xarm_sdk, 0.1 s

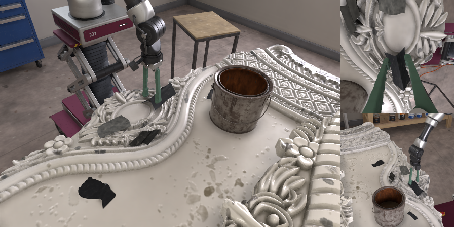R 578 -62 781, 0 -1 -100, -98 -18 0, 44. Camera 1153 -535 1370, -52 52 -67, 69 73 3
arm.set_servo_cartesian([578.1, -62.0, 780.8, 179.7, -0.5, -79.6])
arm.set_gripper_position(388)

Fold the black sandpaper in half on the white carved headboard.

arm.set_servo_cartesian([578.4, -64.6, 779.1, 179.8, -0.6, -79.7])
